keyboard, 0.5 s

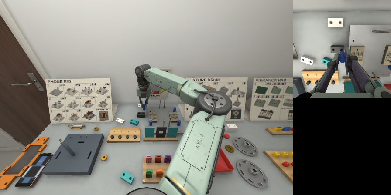R -19 454 530, 0 100 -1, 100 0 -1, 15. Base. Head 0 36. Camera 558, 0 59 81, 100 0 0

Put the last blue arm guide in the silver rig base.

> d38 f17 w30 x7
